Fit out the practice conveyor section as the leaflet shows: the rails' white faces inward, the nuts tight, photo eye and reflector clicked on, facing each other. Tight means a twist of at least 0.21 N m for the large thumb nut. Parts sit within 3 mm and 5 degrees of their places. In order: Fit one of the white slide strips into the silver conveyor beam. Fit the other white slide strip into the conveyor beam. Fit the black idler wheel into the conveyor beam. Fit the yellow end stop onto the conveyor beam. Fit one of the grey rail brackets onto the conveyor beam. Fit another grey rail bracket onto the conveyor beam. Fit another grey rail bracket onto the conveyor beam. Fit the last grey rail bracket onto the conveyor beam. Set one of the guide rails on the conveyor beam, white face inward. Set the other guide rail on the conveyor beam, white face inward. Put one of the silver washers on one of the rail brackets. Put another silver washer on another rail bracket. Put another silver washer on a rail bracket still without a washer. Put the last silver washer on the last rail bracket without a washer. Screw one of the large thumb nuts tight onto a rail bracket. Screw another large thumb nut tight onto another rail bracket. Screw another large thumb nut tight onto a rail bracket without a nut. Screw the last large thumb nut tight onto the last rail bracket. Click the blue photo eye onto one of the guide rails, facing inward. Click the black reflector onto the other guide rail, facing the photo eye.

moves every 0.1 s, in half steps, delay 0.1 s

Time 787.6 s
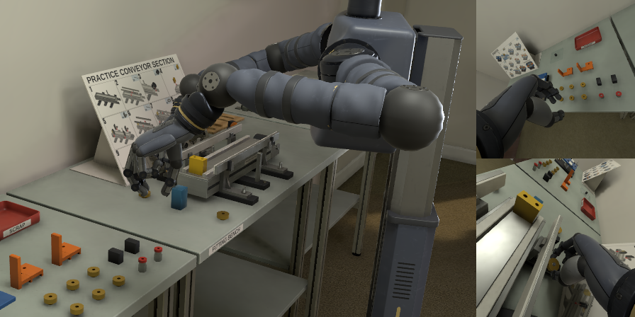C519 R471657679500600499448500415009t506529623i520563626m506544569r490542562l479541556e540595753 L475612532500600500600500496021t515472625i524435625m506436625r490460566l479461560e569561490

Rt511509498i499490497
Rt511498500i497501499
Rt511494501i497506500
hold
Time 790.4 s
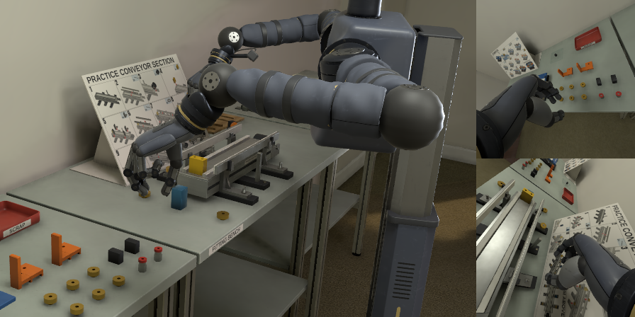C519 R491630726499600500434499425026t515518624i515576625m506544574r490541566l479539559e578570766 L475612532500600500600500496021t515472625i524435625m506436625r490460566l479461560e569561490

R533480617500516498500
R521478618500516500500
R509476618500514500500
R491472618502514500500
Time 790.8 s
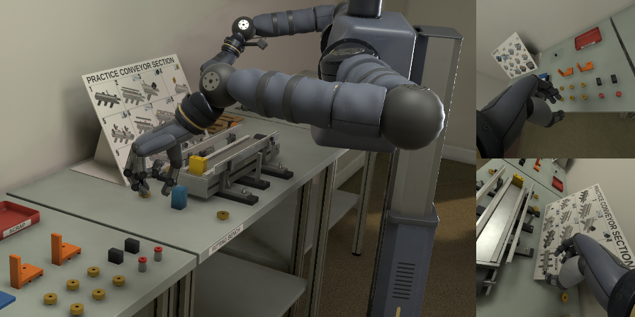C519 R497626751500600499425499433026t515518624i515576625m506544574r490541566l479539559e590563765 L475612532500600500600500496021t515472625i524435625m506436625r490460566l479461560e569561490

R475472615502514498500
R456476609500512498500
R440484601500512500500
R432520581502510500500
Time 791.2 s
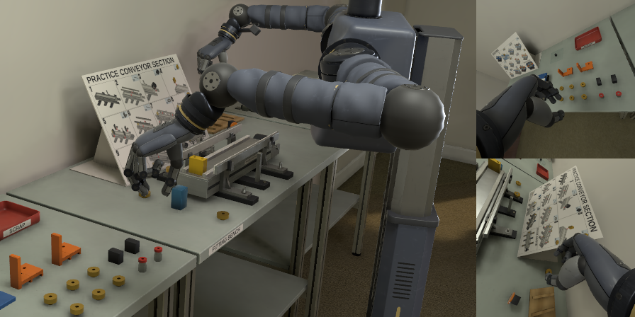C519 R492620773500600499420499440026t515518624i515576625m506544574r490541566l479539559e584566766 L475612532500600500600500496021t515472625i524435625m506436625r490460566l479461560e569561490

R431562556502508498500e410540494
R441594527502506498500
R454608503502504500500
R470612487502504500500
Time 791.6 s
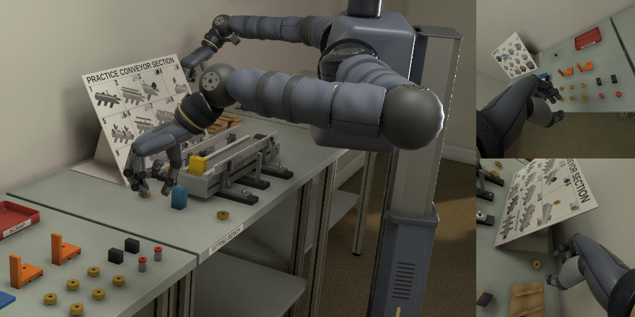C519 R478634786500600499416500446026t515518624i515576625m506544574r490541566l479539559e565575765 L475612532500600500600500496021t515472625i524435625m506436625r490460566l479461560e570561490

R478600482 L502498500
R486578482
R492556488
R498532494
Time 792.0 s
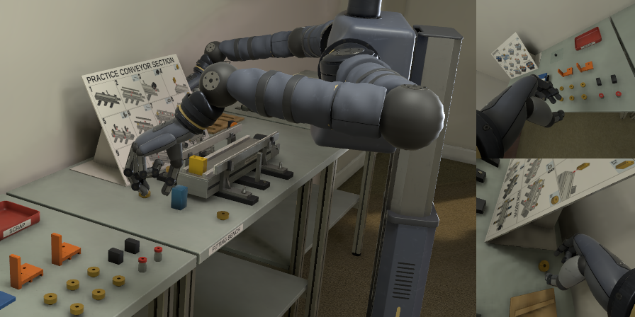C519 R473653783500600499415500447026t515518624i515576625m506544574r490541566l479539559e558584763 L475612532500600500600500496021t515472625i524435625m506436625r490460566l479461560e570561490

R500512496 L500500500
R500502498
hold
hold
R500510500
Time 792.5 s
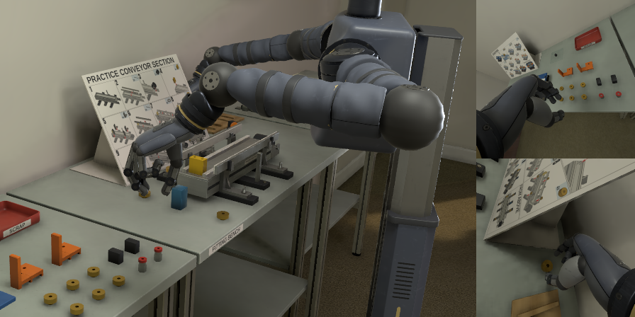C519 R473656783500600500415500447026t515518624i515576625m506544574r490541566l479539559e558586762 L475612532500600500600500496021t515472625i524435625m506436625r490460566l479461560e569561490

R500522500
R500528500
R498524500
R500516500
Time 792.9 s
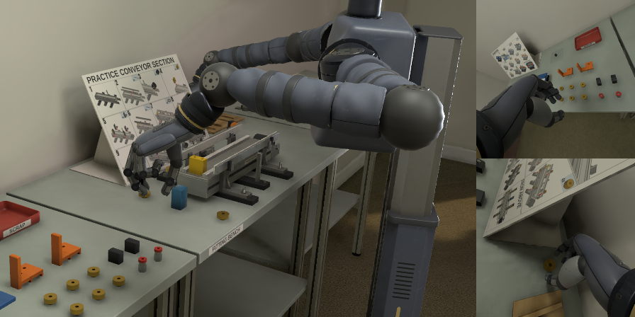C519 R473660782500600500415500447026t515518624i515576625m506544574r490541566l479539559e556587761 L475612532500600500600500496021t515472625i524435625m506436625r490460566l479461560e569561490

R500508500t500501500i500498500
R500504500t500505500i500495500
R500504500
R500504500t500504500i500495500
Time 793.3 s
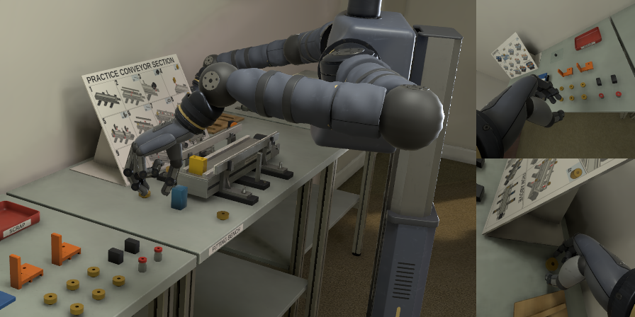C519 R473662782500600500415500447024t515520624i515574625m506544574r490541566l479539559e555589761 L475612532500600500600500496021t515472625i524435625m506436625r490460566l479461560e569561490

Rt500503500i500495500
Rt500503500i500495500
Rt500503500i500495500
Rt500504500i500497500
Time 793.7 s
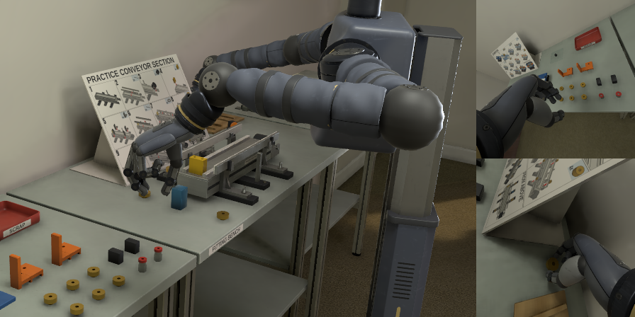C519 R473663782500600500415500447017t515524624i515569625m506544574r490541566l479539559e555589761 L475612532500600500600500496021t515472625i524435625m506436625r490460566l479461560e569561490

Rt500501500
Rt501505499i501493498m500500499r500500499l500500499
Rt501509498i501489497m500500497r500500497l500500497
Rt501511497i502488496l501500497
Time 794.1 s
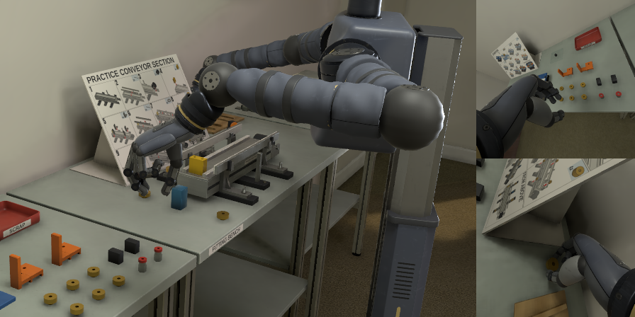C519 R473663782500600500415500447015t515525624i515567626m506544574r490541566l479539559e555589761 L475612532500600500600500496021t515472625i524435625m506436625r490460566l479461560e569561490

Rt500512497i501489497m500500497r500500497
Rm500500497r500500497l501501498
R502488500m500500497l500500498
R504472502m500500497r500500497l500500498
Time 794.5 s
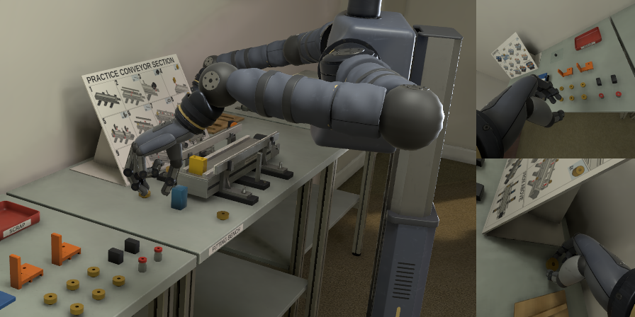C519 R473663783500600500415500447013t515526624i515565625m507544570r490540562l479540556e555589761 L475612532500600500600500496021t515472625i524435625m506436625r490460566l479461560e569561490

R520450500500498500500m500500497l500500498
R542434493500496500500m500500497r500501497l500501498
R571438478500494500500
R593454456500490500500i502489497m500500497r500501498l500501498
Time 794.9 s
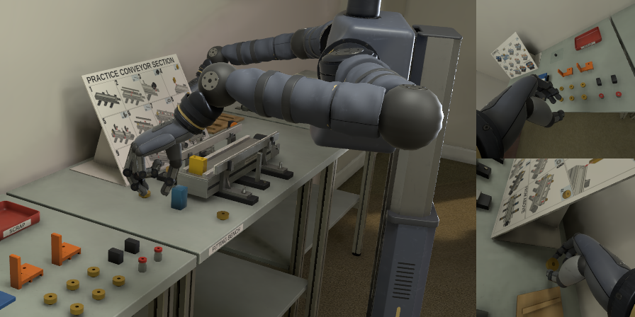C519 R478654782500600500416500446013t515526624i515565625m507544566r490541559l478540553e563583764 L475612532500600500600500496021t515472625i524435625m506436625r490460566l479461560e569561490

R603470442500486500500
R603482434498482500500
R596488426498482500500m500501499r500501499l500501499e576430494
R586490416498482500500e568440487
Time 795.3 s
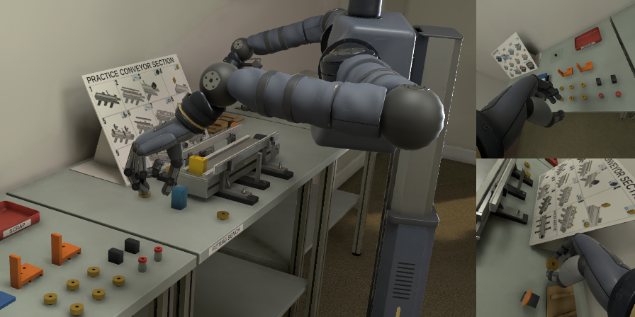C519 R496646773500600501421501439013t515526624i515565625m507544564r490541557l478541552e584567766 L475612532500600500600500496021t515472625i524435625m506436625r490460566l479461560e569561490

R556488403498482500500
R518488390498482500500
R474488389498484498500
R442492399498484498500
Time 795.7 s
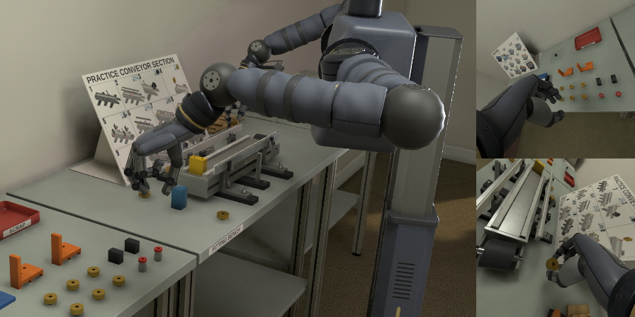C519 R511643750499600501431500428014t515526624i515565625m507545563r490542556l478542551e594558764 L475612532500600500600500496021t515472625i524435625m506436625r490460566l479461560e569561490

R432504412500488500500
R438516427500490500500
R459526451
R482534478
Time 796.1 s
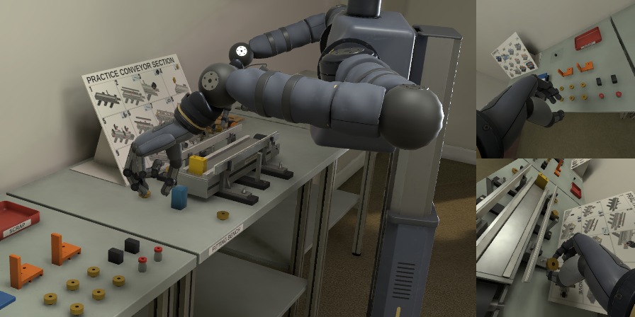C519 R498644731500600501438501422014t515526624i515565625m507545563r490542556l478542551e583568766 L475612532500600500600500496021t515472625i524435625m506436625r490460566l479461560e569561490

R498528494
R500512500
R500502500
hold
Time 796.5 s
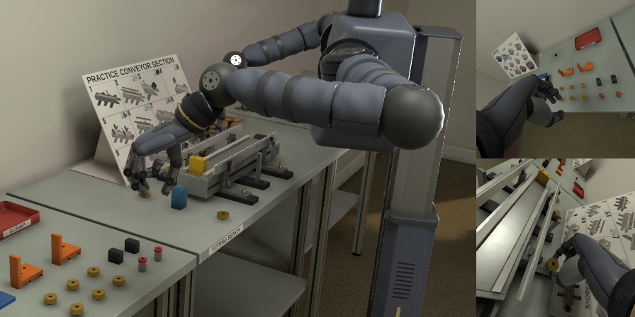C519 R496649728500600500438500421014t515526624i515565625m507545563r490542556l478542551e579572766 L475612532500600500600500496021t515472625i524435625m506436625r490460566l479461560e569561490

hold
R502504498
R506510498
R506512498498498500500
R504510498
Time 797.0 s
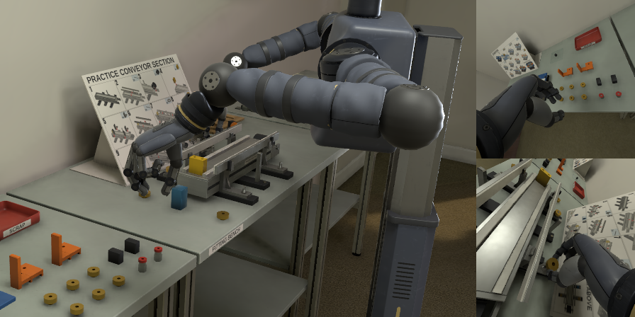C519 R496651728500600500438500421014t515526624i515565625m507545563r490542556l478542551e579572766 L475612532500600500600500496021t515472625i524435625m506436625r490460566l479461560e569561490

R502506500
hold
hold
hold
